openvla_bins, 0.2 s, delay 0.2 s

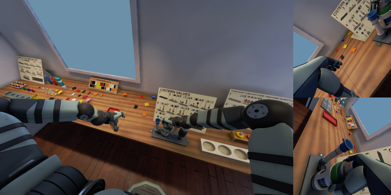R 142 205 687, 0 72 70, -57 -57 59, 52, tips 12 8 104, 18 74 105, 3 72 105, -11 66 102. L -176 162 637, 0 72 69, -36 65 -67, 81, tips 13 10 103, 18 -89 104, 3 -89 105, -11 -90 102. Base. Head 16 44. Camera 751, 0 -72 -70

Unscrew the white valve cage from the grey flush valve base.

127 128 128 128 155 156 194 128 122 128 128 133 128 128 133 128 128 133 128 128 128 128 128 128 128 255 128 128 128 128 128 128 128 128 128 128 128 128 128 128 128 128 128
